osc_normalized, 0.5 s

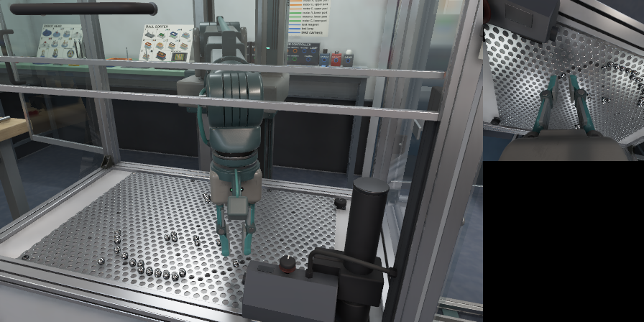R 799 278 53, 0 0 -100, 35 -94 0, 19. Camera 1221 408 382, -88 -25 -39, -27 96 0

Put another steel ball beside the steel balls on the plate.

[0.000, 0.001, -0.142, 0.000, 0.000, 0.000, 0.60]
